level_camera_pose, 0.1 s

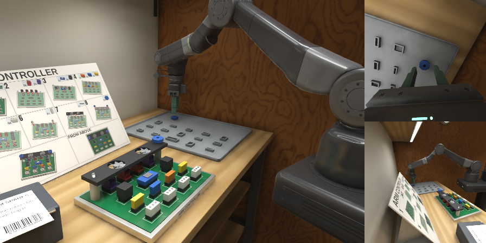R -20 322 1126, 0 100 0, 16 0 99, 44. Base. Camera 375, 1 32 95, 100 -4 0
R495580531500600500516500599044 B500500500

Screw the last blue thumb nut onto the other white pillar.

R495581531500600500511500599044
